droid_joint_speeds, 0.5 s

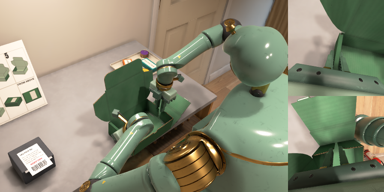R joints 104 24 -119 103 -109 75 -36, 435 -97 75, 0 0 -100, -100 -4 0, 18. L joints 44 33 -69 118 48 -107 107, 456 122 27, 58 1 -81, 3 -100 1, 15. Torso joints 362. Base. Camera -131 626 954, 50 -55 -67, -68 -73 8

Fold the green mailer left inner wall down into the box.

[0.00, 0.00, 0.00, 0.00, 0.00, 0.00, 0.00, 0.81, -0.01, 0.00, 0.00, 0.00, -0.01, 0.00, -0.01, 0.94, -0.001, 0.000, 0.000, 0.000]
